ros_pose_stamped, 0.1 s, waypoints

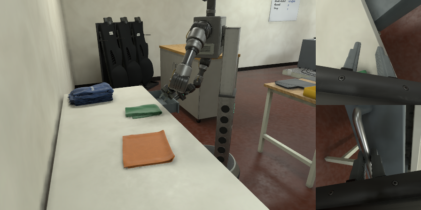R 390 -186 712, 67 57 -46, 35 30 89, 12. L 356 184 858, 64 -31 -71, -74 0 -67, 30. Base. Camera -226 1724 1446, 35 -86 -36, -93 -37 -2
right_pose: {position: {x: 0.3895, y: -0.1857, z: 0.7121}, orientation: {x: 0.357, y: 0.777, z: 0.470, w: 0.218}}
right_gripper: {position: 0.0118}
left_pose: {position: {x: 0.3563, y: 0.1839, z: 0.8581}, orientation: {x: -0.612, y: 0.692, z: -0.354, w: 0.147}}
left_gripper: {position: 0.0303}
base: {forward: 0.0000, left: 0.0000, turn_left: 0.000}

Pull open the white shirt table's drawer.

right_pose: {position: {x: 0.3855, y: -0.1868, z: 0.7101}, orientation: {x: 0.357, y: 0.780, z: 0.468, w: 0.213}}
right_gripper: {position: 0.0079}
left_pose: {position: {x: 0.3560, y: 0.1839, z: 0.8578}, orientation: {x: -0.611, y: 0.692, z: -0.355, w: 0.147}}
base: {forward: 0.0000, left: 0.0000, turn_left: 0.001}
